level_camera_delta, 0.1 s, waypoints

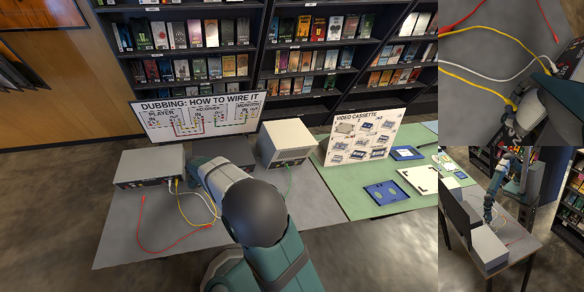R -77 715 317, 50 82 29, -83 55 -12, 1, tips 18 34 106, 19 56 108, 7 44 63. Base. Head 57 51. Camera 750, 0 78 62, 100 0 0

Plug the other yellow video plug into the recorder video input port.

R497505509501501501499t500505498i501494497m500500500 B500500500 E498500
